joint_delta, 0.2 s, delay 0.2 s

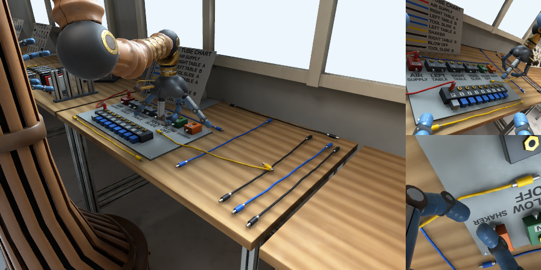R joints -66 -34 37 118 20 -89 10, 364 -240 86, 0 0 -100, 92 40 0, 20, tips 0 -20 163, 146 0 157, 0 20 163, -145 0 158. L joints 13 -56 33 98 126 -90 34, 122 296 244, 84 -55 2, -19 -26 95, 195, tips 0 110 179, 110 0 179, 0 -109 179, -109 0 179. Torso joints 622. Camera -220 -1006 505, 63 64 -44, 72 -70 0

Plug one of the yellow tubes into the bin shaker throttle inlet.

R500500500500500500500554t500460517i482500513m500542518r517500512 Lt500501500i500500500m500500500r499500500
